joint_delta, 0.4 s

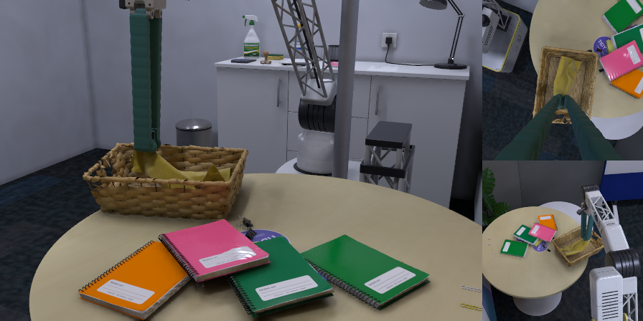R joints -83 33 67 -3 79 69, 190 938 873, 6 1 -100, -26 97 0, 2. Torso joints 136. Camera -399 1765 1146, 39 -87 -31, -91 -41 0

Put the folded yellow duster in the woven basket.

R505508538454436511498
